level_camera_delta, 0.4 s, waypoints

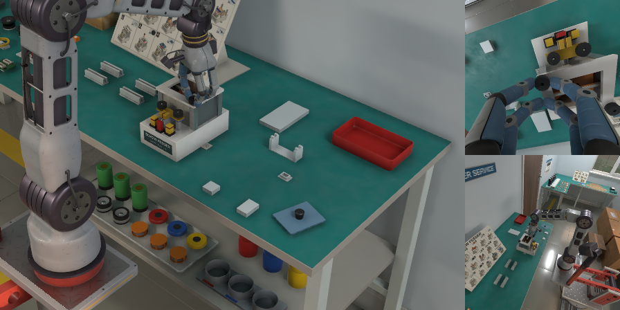R -59 946 1519, 6 100 4, -56 0 83, 19, tips 18 -17 147, 18 18 147, -18 8 144, -18 -5 143. Base. Camera 1100, 1 59 80, 100 -2 0

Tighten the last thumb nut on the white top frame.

R502499495500538500485t500511496i500485494m500497499r500503499 B500500500
